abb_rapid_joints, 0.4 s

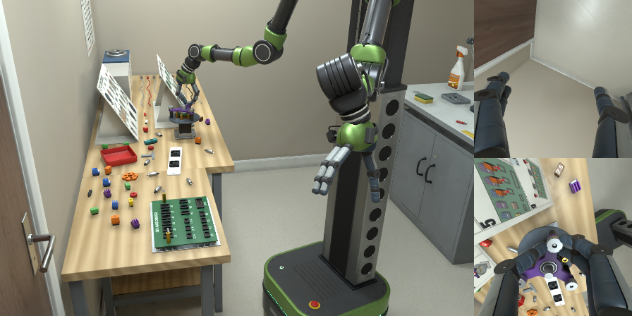R joints 55 14 74 18 -56 149, 398 -634 950, -6 4 -100, -87 49 7, 16, tips 0 -16 145, 12 18 146, -12 15 146. L joints 41 37 76 -30 -114 -46, 532 685 1182, 33 34 -88, -94 6 -33, 126, tips 0 75 145, 12 -74 147, -12 -74 147. Torso joints 840. Base. Camera 1102 1327 1654, -40 -81 -43, -90 44 1
T_ROB_R: MoveAbsJ [55.3,14.3,73.6,18.1,-56.0,148.5], vmax, fine, tool0;
T_ROB_R: g_MoveTo 15.5;
T_ROB_R: Set_thumb [0.0,-16.2,144.8];
T_ROB_R: Set_index [11.5,17.8,146.3];
T_ROB_R: Set_middle [-11.5,14.9,145.8];
T_ROB_L: MoveAbsJ [41.0,36.6,76.4,-30.0,-113.8,-46.0], vmax, fine, tool0;
T_ROB_L: g_MoveTo 126.1;
T_ROB_L: Set_thumb [0.0,75.2,145.4];
T_ROB_L: Set_index [11.5,-74.1,146.5];
T_ROB_L: Set_middle [-11.5,-74.1,146.5];
Set_torso [840.0];
Set_base [0.0,0.0,0.0];

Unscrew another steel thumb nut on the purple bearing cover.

T_ROB_R: MoveAbsJ [55.9,14.7,73.2,21.9,-58.3,140.8], vmax, fine, tool0;
T_ROB_R: g_MoveTo 0.0;
T_ROB_R: Set_thumb [0.0,3.8,135.8];
T_ROB_R: Set_index [11.5,0.8,140.3];
T_ROB_R: Set_middle [-11.5,1.9,140.8];
